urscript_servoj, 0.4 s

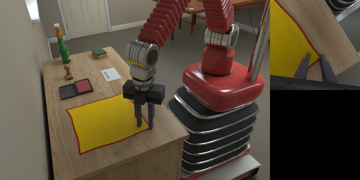R joints -25 30 95 0 55 -20, 552 249 874, 0 0 -100, -72 70 0, 32. Camera 769 758 1399, -29 -78 -56, -92 39 -6
servoj([-0.4398, 0.5228, 1.6570, -0.0049, 0.9587, -0.3571])
rq_move(192)

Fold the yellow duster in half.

servoj([-0.4393, 0.5258, 1.6586, -0.0049, 0.9537, -0.3489])
rq_move(212)
